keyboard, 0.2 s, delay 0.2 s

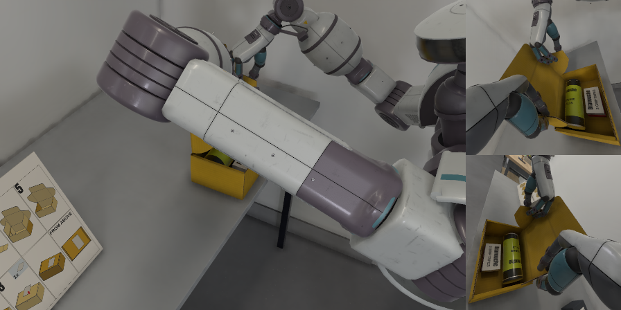R 62 787 1264, -8 99 10, -89 -3 -45, 16, tips 19 34 153, 29 64 154, 6 76 155. L -41 788 1060, -14 99 2, 12 3 -99, 4, tips 19 -43 151, 29 -60 152, 7 -74 154. Base. Camera 1810, 3 65 76, 100 -4 0

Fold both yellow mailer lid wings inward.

R> a3 s5 e7 x4 L> d4 f1 w5 q6 x4 middle 0 -1 0
